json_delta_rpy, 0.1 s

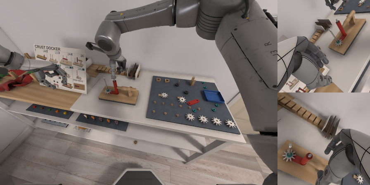R 596 128 193, -17 12 -98, 95 -25 -19, 28, tips 15 20 122, 17 82 124, 7 47 80, -11 43 71. L 511 406 204, 0 0 -100, -78 62 0, 30, tips 15 -28 135, 26 -74 136, 7 -74 135, -11 -44 71. Base. Head 0 46. Camera 136 3 531, 70 0 -72, 0 -100 0

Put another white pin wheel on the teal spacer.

{"right": {"position": {"x": -8.6, "y": -20.8, "z": -1.8}, "rotation": {"roll": -0.5, "pitch": -0.4, "yaw": -0.2}}}
